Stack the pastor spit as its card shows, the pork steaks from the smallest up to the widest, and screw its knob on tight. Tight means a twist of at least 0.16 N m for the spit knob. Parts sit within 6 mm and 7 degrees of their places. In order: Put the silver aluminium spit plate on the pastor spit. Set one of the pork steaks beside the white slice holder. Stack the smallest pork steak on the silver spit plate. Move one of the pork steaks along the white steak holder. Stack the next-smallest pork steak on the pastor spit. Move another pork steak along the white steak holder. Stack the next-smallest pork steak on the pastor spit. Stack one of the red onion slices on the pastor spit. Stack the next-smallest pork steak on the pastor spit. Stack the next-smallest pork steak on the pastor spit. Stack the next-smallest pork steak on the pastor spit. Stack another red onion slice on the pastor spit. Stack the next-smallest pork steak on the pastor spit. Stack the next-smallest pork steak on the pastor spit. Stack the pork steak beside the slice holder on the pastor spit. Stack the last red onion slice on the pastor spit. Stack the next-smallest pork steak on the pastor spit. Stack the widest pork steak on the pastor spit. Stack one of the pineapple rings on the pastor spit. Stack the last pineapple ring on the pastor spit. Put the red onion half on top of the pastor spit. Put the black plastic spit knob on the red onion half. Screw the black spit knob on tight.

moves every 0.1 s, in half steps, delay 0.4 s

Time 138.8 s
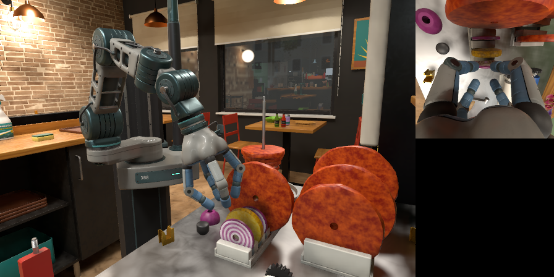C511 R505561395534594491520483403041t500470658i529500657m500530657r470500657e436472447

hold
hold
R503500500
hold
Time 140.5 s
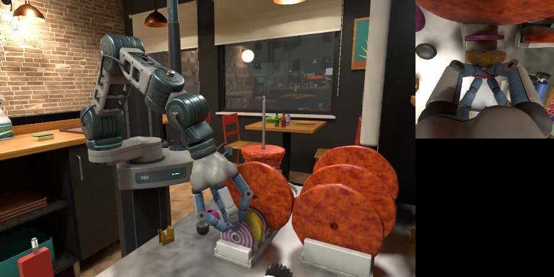C511 R510574392534594490520483403018t500481656i519500656m500519656r481500656e442478442

Rt500505500i496500500m500495500r505500500
Rt500504500
Rt500505500i496500500m500495500r505500500
Rt500499500i496500500m500495500r501500500
R499486501t500506497i492500496m500491495r510500495
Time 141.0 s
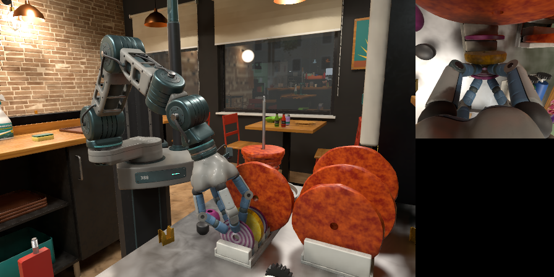C511 R510575392534593490520483403024t500479657i521500657m500521657r479500657e443478441

R493460504t500517490i475500485m500474484r527500484
R484428504501500496500t500528482i462500470m500461469r540500469
R475402500506502489500t500528480i460500466m500459466r541500466
R469388503514502474500t500527481i461500468m500461467
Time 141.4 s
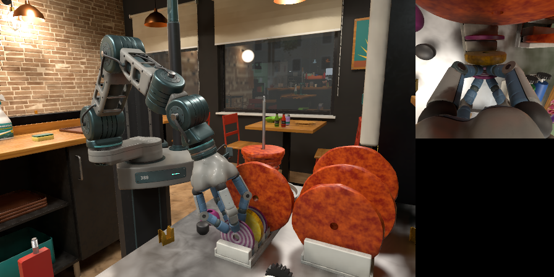C511 R510574392534593490520483403016t500482658i518500658m500517658r482500658e443478441

R466378517526504459500t500526482
R471378541538504450500
R481388565543502447500
R495402585548498446500e450506493
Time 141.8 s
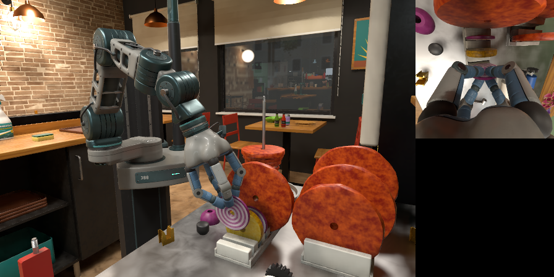C511 R507558393539592492518484403009t500486655i514500655m500514656r486500656e437473445

R505412600552498447500
R511420612552496450500
R522428617552496453500
R531436623552498458500
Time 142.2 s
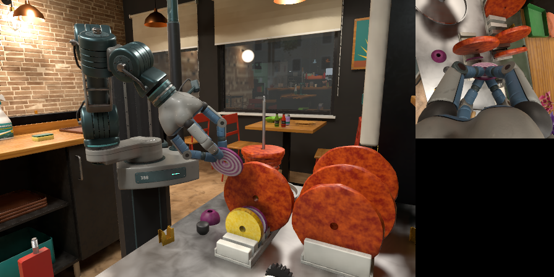C511 R503534403568572511513504401009t500486655i514500655m500514656r486500656e422469447

R537442623549500464500
R542446625546500470500
R548452625544502476500
R558458624539506483500
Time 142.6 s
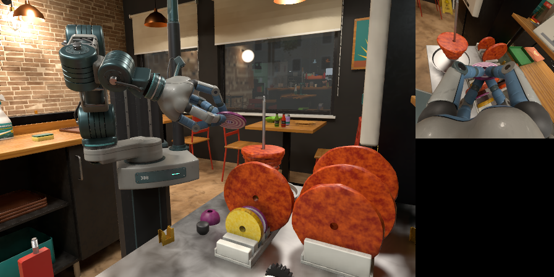C511 R506517427587538532520533408009t500486655i514500655m500514656r486500656e416469449

R565464622535508490500
R575472615528510497500
R582484600520514505500
R573496574511514508500
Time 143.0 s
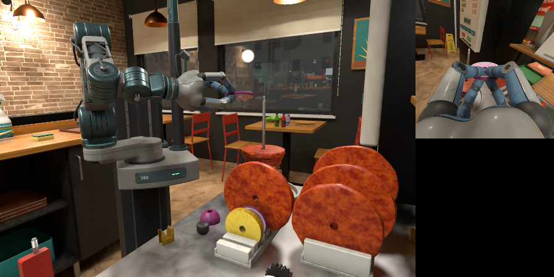C511 R515505453592509538527556422009t500486655i514500655m500514656r486500656e417466457

R553508543
R531514517501504504500t500525484
R516510504
hold
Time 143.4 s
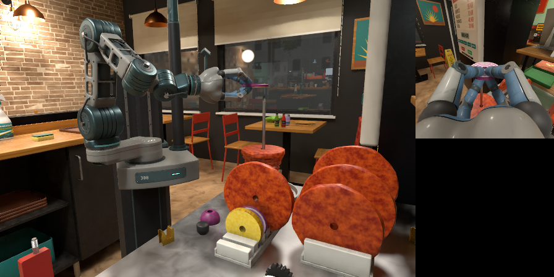C511 R531500475595503532521569431009t500486655i514500655m500514656r486500656e419461469

hold
hold
R499516501499500499500
R497532503e518510496
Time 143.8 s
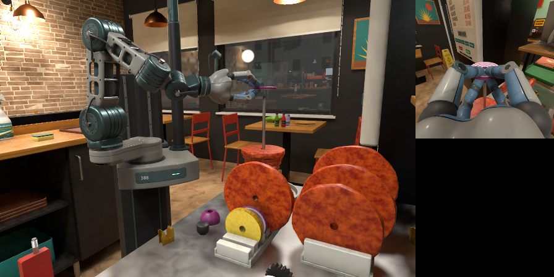C511 R537502478595505529517571431009t500486655i514500655m500514656r486500656e421461470

R499536501499500499500e523510491
R499534501
R501532499
R501536499500500503500
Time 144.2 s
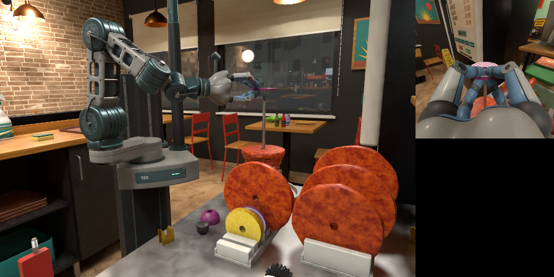C511 R537504479595505529517570431009t500486655i514500655m500514656r486500656e421461470

R499548501497500509500
R500566500495500517500
R501588501493500524500
R501600501492500526500
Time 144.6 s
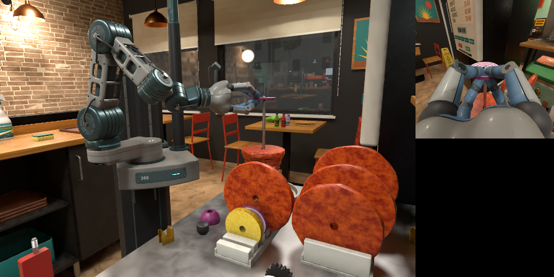C511 R537512479596505529517570431009t500486655i514500655m500514656r486500656e427463468

R501598501492500526500
R500582500493500521500
R500560500496500513500
R500544500e527518490
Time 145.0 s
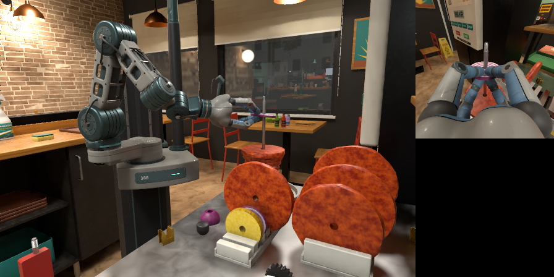C511 R537527479594518529509569428009t500486655i514500655m500514656r486500656e432464465

R499524499e514512494
Re500508500
hold
hold
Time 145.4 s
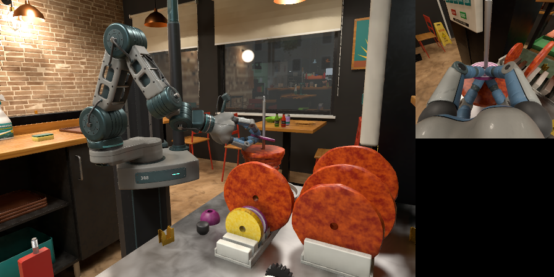C511 R537543479591530528501566425009t500486655i514500655m500514656r486500656e439467463

Rt500524485i462499469m500461467r540499466
Rt500513493i479499487m500478486r523499486
Rt500501500i500500499m500501500r499500500
Rt500498500i502500500m500502500r498500500
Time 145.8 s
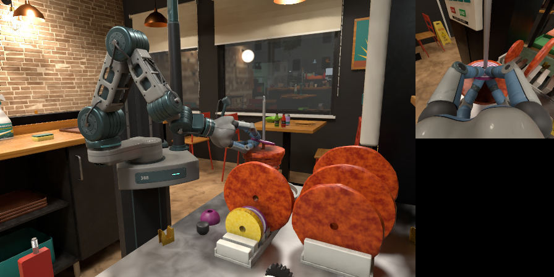C511 R537545479591531528501566425009t500486655i514500655m500514656r486500656e441469462

Rt500496500i504500500m500504500r496500500
Rt500489500i511500501m500512500r488500500
Rt500485501i514500501m500515500r485500500
Ri512500501
Rt500495502i505500501m500505501r495500501
R491502497t500500501
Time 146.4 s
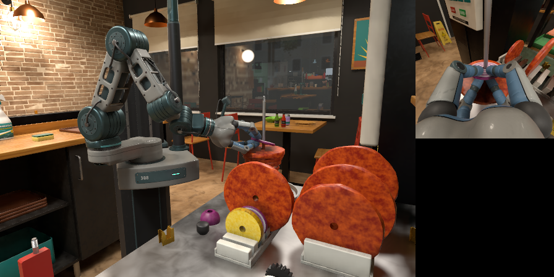C511 R537545479591531528501566425017t500482655i518500656m500518656r482500657e441469462

R476502493r498500501
R460502489e472504500
R450498485e460504503
R469484472492496503500e453492510
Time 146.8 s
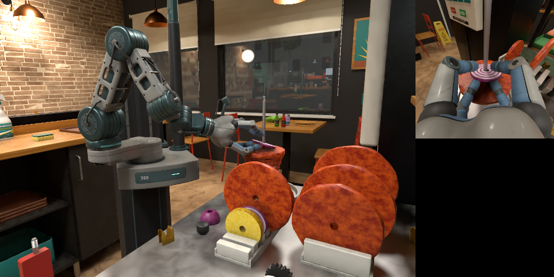C511 R537545479591531528501566425043t500469657i530500657m500531657r471500657e441469462

R511464449476492510500r501500500
R552454430459488519500r501500500
R574454424448486527500
R581464428444488532500
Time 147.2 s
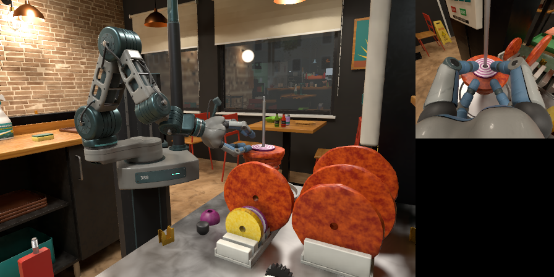C511 R529545476591531527500566425041t500470657i530500657m500530657r469500657e435469462

R583474438441488535500
R587486454442488539500
R596494468442490542500
R610502485447490543500
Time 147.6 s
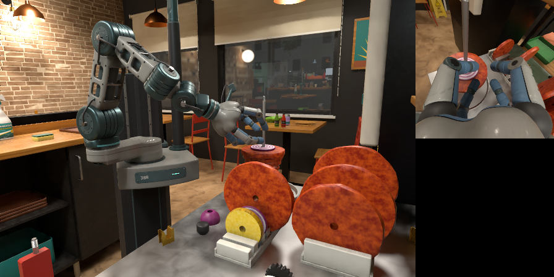C511 R539537462583551523501540408041t500470657i530500657m500530657r470500657e430464465

R625506504451490544500
R635512520459492544500
R640514534468494539500
R636516544478496531500
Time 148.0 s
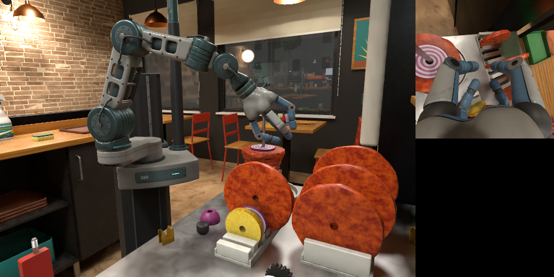C511 R557535452563577503504500400041t500470657i530500657m500530657r470500657e445465463

R628516547488498524500
R601524537493500516500
R565534519496500507500
R531532503497500503500
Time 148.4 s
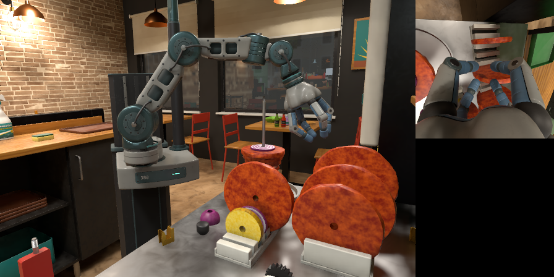C511 R584537456539591485514478403041t500470657i530500657m500530657r470500657e483473468

hold
R503506500
hold
hold
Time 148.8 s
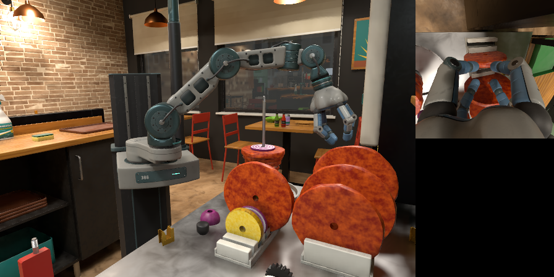C511 R602542462529594482517477404041t500470657i530500657m500530657r470500657e512483478

hold
hold
R504522496
R511542491
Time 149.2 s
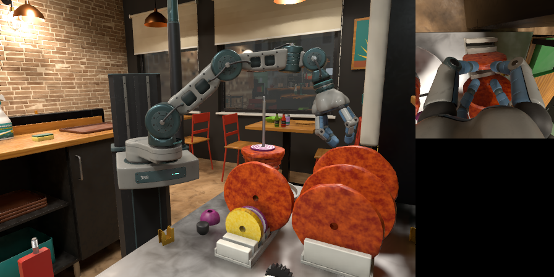C511 R603544462529594482517476404041t500470657i530500657m500530657r470500657e514485479

R514554489
R515548490e510530490
R511540491
R510530493
R506516497
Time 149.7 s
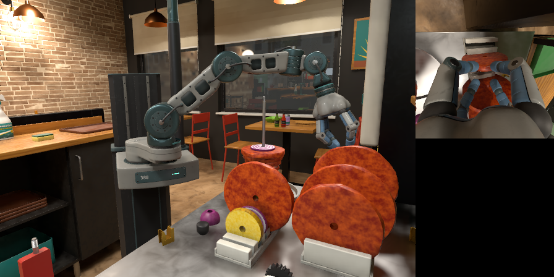C511 R604548461528594481517476404041t500470657i530500657m500530657r470500657e515486478

hold
hold
hold
hold
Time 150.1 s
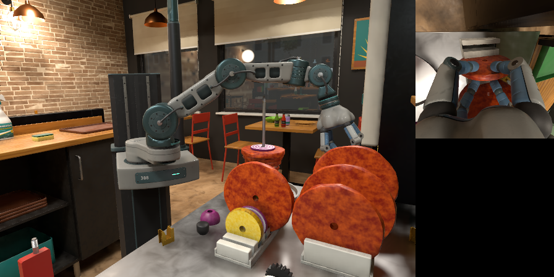C511 R606557459528594481517476404041t500470657i530500657m500530657r470500657e517491477

Rt500505500i496500500m500495500r505500500
hold
Rt500505500i495500500m500495500r505500500
Rt500505500i495500500m500495500r505500500
Rt500505500i496500500m500495500r505500500
Rt500505500i495500500m500495500r502500500
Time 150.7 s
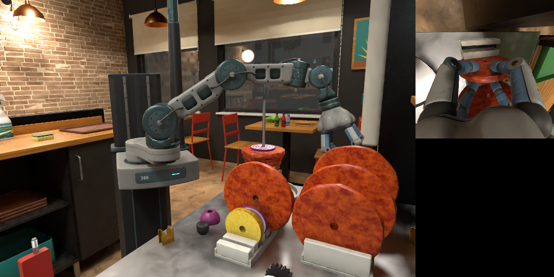C511 R607557459529594481517476404039t500471657i529500657m500529657r471500657e517492476

Rt500505498i492500497m500492497r508500497
Rt500516491i475500486m500475486r526500485
R497486500t500527482i461500472m500460471r541500471
R494458503t500529481i458500468m500457467r544500467
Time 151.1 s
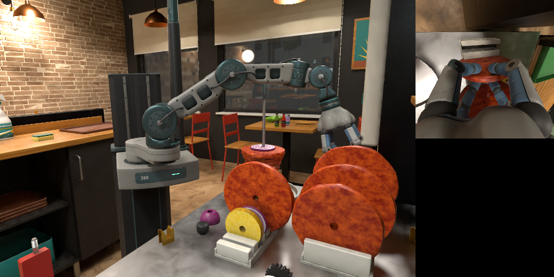C511 R607557459529594481517476404027t500478658i524500658m500523658r477500658e517492476

R489430506500500497500t500527482i460500469r542500468
R483410509501502496500m500459468
R466400506507506487500
R442390505515510473500
R418384501524512462500
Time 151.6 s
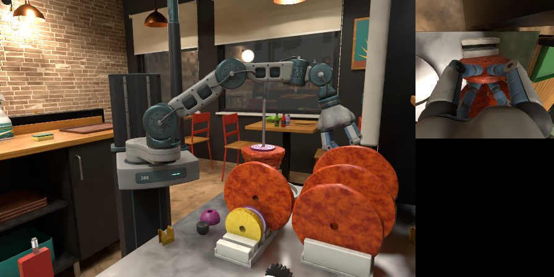C511 R606554459528594482517476404020t500481656i520500656m500520657r479500656e517490477

R408382502531512454500
R408390508539512452500
R405398511546508450500
R397408511552506450500
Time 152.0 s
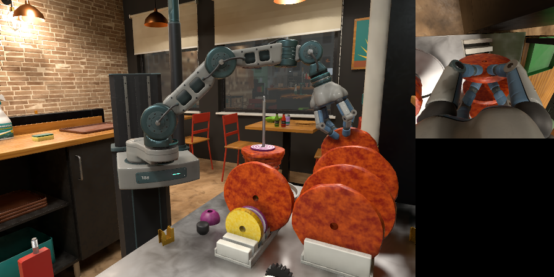C511 R600535461537592485511479403020t500481656i519500656m500520656r480500656e505481474

R394422514553504451500
R391438519555502453500
R386454525556502451500
R376470530556502454500
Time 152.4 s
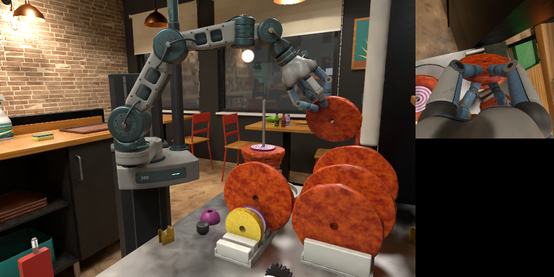C511 R582512462565576501499503400020t500481655i519500656m500520656r480500656e468469464

R369488534555502456500
R372504537551502460500
R380518537542502466500
R413524532531502474500
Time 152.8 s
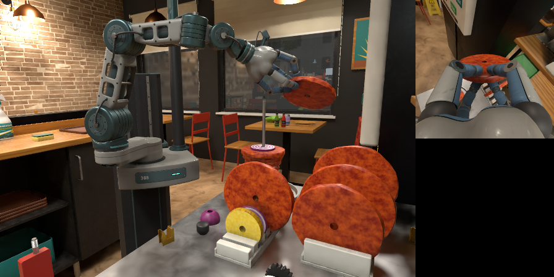C511 R560498466586545522503539408019t500481655i519500656m500520656r480500656e435463465

R462526522518502484500e506510503
R496522513510500493500
hold
hold
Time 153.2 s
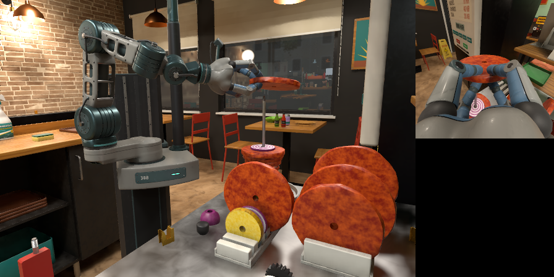C511 R534498473595511529515566426019t500481655i519500656m500520656r480500656e416461474

hold
hold
Rt500526484m499459468
hold
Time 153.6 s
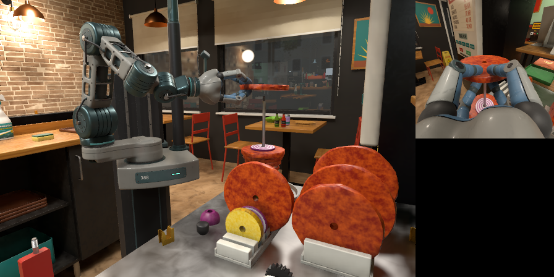C511 R529502476596502529519571432019t500481655i519500656m500520656r480500656e417463474

hold
R499498501500500497500
hold
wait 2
R500514500500500503500
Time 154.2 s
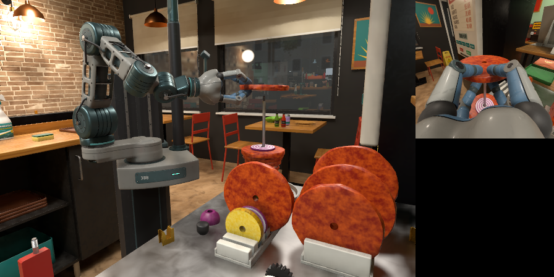C511 R529502476596502529519571432019t500481655i519500656m500520656r480500656e417463474

R499528499499500507500
R499534499
R500532500
R499532501
R499534501
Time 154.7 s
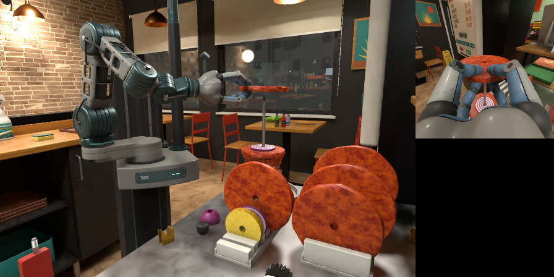C511 R529504476596504529518571432019t500481655i519500656m500520656r480500656e417463474

R500550500501500501500
R500572500
R500594500500500503500
R500606500t500525484m499459468e566562447
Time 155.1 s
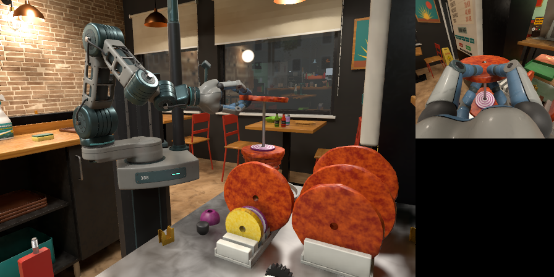C511 R529511476596505529517571431019t500481655i519500656m500520656r480500656e420464471

R500602500499500501500m499459468
R500586500m499459468
R500562500500500500500m499459468
R499544501m499459468
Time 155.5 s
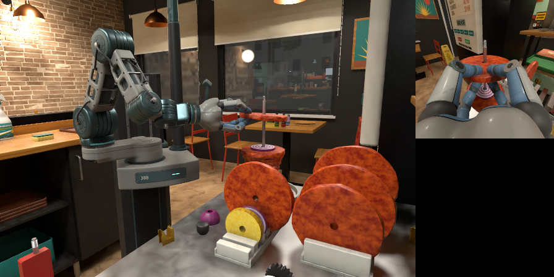C511 R529527476595508529515571431019t500481655i519500656m500520656r480500656e429469464

R499522501m499459468
Rm499459468
Rm499459468
Rm498459468
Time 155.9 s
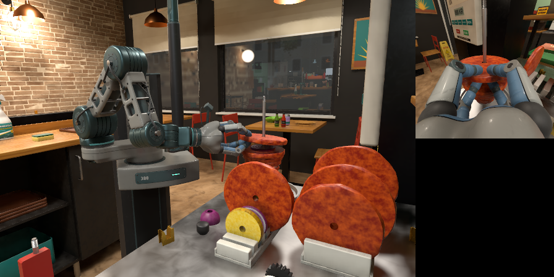C511 R529544476595509529514571431019t500481655i519500656m500520656r480500656e440483455

Rm498459468
R500498500500500500500t500513493i478500487m499477486r523500487
Rt500499500i500500499m500500499r500500501
Rt500498500i502500500m500502500r498500500
Rt500496500i504500500m500504500r496500500
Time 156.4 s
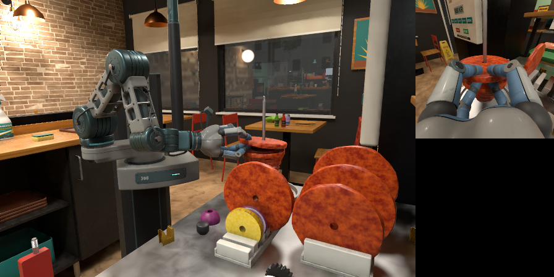C511 R529546476595509529514571431019t500481655i519500656m500520656r480500656e442485454

Rt500494500i506500500m500507500r493500499
Rt500492501i508500501m500508501r492500500
Rm500508501r493500501
Rt500497501i503500501m500506501r495500501
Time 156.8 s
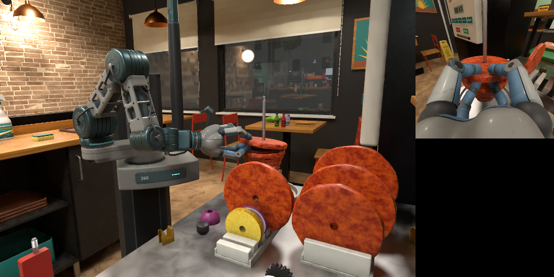C511 R529546476595510529514571431025t500478656i522500656m500522656r478500657e442485454

R491502497m500505501r496500501
R477504495
R465506490
R457506486
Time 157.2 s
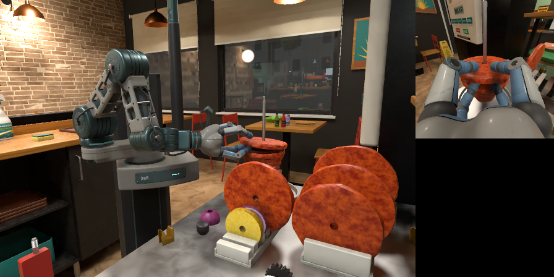C511 R529546476595509529514571431040t500470657i529500657m500529657r470500657e442485454

R457498478499498501500m500501501
R460486464497496503500m500498500r502500500
R480472438490492507500m500497500r503500500e446462501
R512462408479486516500r503500500
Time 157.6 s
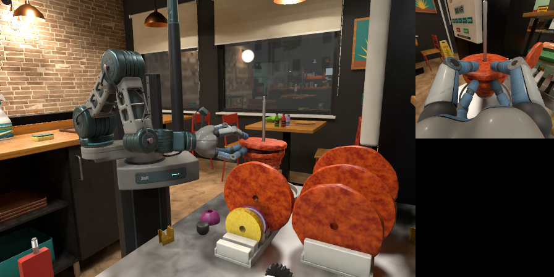C511 R524547475595509528514571430044t500470657i530500657m500533658r467500658e439485453

R537458388466484526500
R548462379458484534500
R551464382451486536500
R550468389447486537500
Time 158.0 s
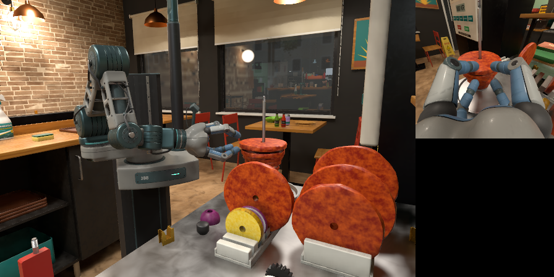C511 R518543465594514532514567428042t500470657i530500657m500531658r468500658e430482451

R548476393445488539500
R548480396447490540500
R550484400445492542500e563504484
R551490402445492542500e573514482
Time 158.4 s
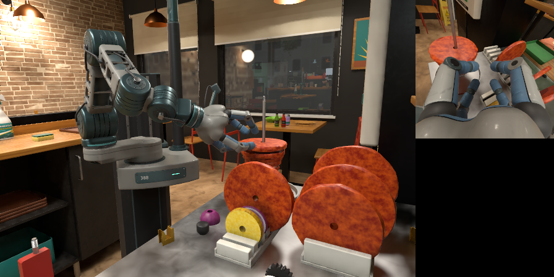C511 R527536441583545533511545411041t500470657i530500657m500530658r470500658e428472451

R551494399447494543500
R554502391448496544500
R557510393455496543500
R556520403465498539500
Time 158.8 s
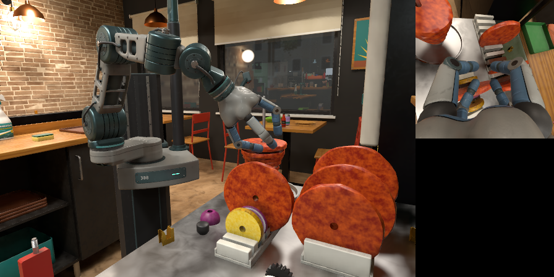C511 R537533418563576515511511401041t500470657i530500657m500530658r470500658e439471447

R545530426476500527500
R531540460
R514534483493500504500
R506518494
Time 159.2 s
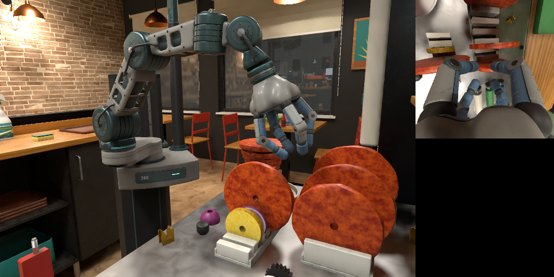C511 R547534395537592489516482403041t500470657i530500657m500530658r470500658e459476442

hold
hold
hold
R507522496
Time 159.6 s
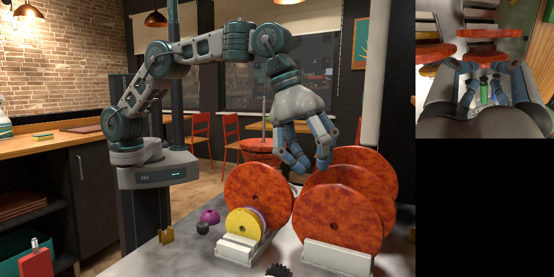C511 R552540387529594482517476404041t500470657i530500657m500530658r470500658e473482439

R514544491
R517556489
R515552490e517526489
R511542491e514526489
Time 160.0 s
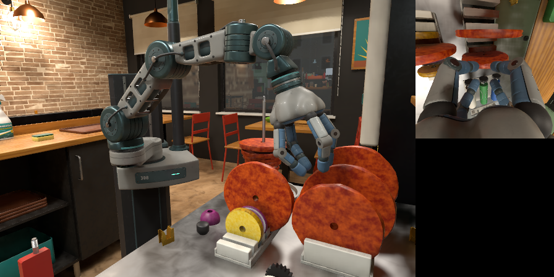C511 R552541387529594481517476405041t500470657i530500657m500530658r470500658e474483439

R510530493
R506516497
hold
hold
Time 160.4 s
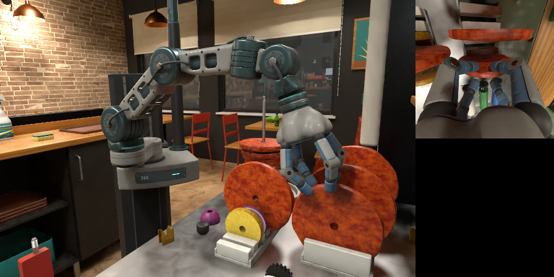C511 R556552385529594482518476405041t500470657i530500657m500530658r470500658e477487437

hold
Rt500504500i495500500m500494500r505500500
hold
Rt500505500i495500500m500494500r505500500
Rt500505500i495500500m500494500r505500500
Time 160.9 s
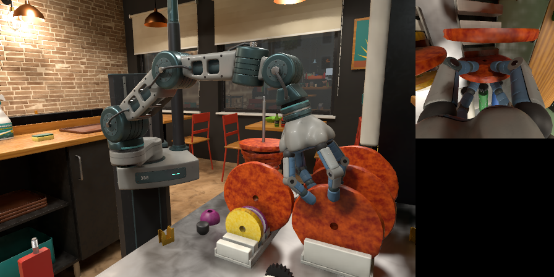C511 R557555384529594481517476405041t500470657i530500657m500530658r470500658e478489436

Rt500505500i495500500m500494500r505500500
Rt500505500i495500500m500494500r505500500
Rt500505498i492500497m500491496r508500497
Rt500517491i474500485m500473484r526500485
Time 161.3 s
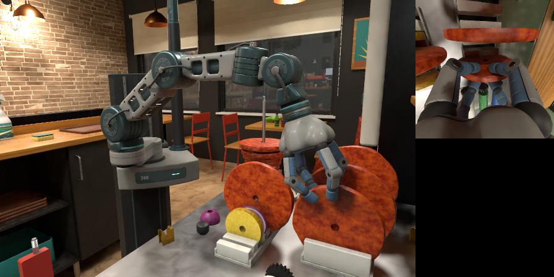C511 R557555384529594481517476405030t500475657i525500657m500524658r475500658e478489436

R497488500t500527483i460500471m500459470r540500471
R494462503t500529480i457500466m500456465r543500466
R492432506t500528482i458500467m500457466r541500468
R490412507499502499500t500527483
R480398509500508492500
